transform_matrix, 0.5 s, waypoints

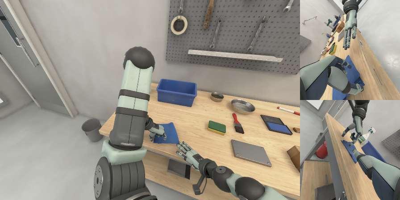R 360 241 12, -3 23 -97, 10 97 22, 25, tips 46 87 63, 23 121 81, 4 128 86, -15 123 80. L 291 397 35, 4 -1 -100, -91 42 -4, 36, tips 13 -5 105, 13 -71 106, 5 -37 63, -8 -34 55. Camera 91 82 585, 35 72 -60, 90 -43 0
right matrix: -0.995 0.098 -0.030 0.360 0.089 0.970 0.225 0.241 0.051 0.221 -0.974 0.012; gripper: 0.025; thumb: 0.046 0.087 0.063; index: 0.023 0.121 0.081; middle: 0.004 0.128 0.086; ring: -0.015 0.123 0.080
left matrix: -0.415 -0.909 0.039 0.291 -0.910 0.415 -0.010 0.397 -0.007 -0.040 -0.999 0.035; gripper: 0.036; thumb: 0.013 -0.005 0.105; index: 0.013 -0.071 0.106; middle: 0.005 -0.037 0.063; ring: -0.008 -0.034 0.055

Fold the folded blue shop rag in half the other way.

right matrix: -0.995 0.098 -0.030 0.360 0.089 0.970 0.226 0.241 0.051 0.222 -0.974 0.012; thumb: 0.047 0.087 0.062; index: 0.023 0.121 0.082; middle: 0.003 0.128 0.087; ring: -0.015 0.123 0.081
left matrix: -0.417 -0.908 0.037 0.292 -0.909 0.417 -0.010 0.396 -0.006 -0.038 -0.999 0.034; gripper: 0.012; thumb: 0.013 -0.024 0.105; index: 0.013 -0.056 0.106; middle: 0.005 -0.036 0.063
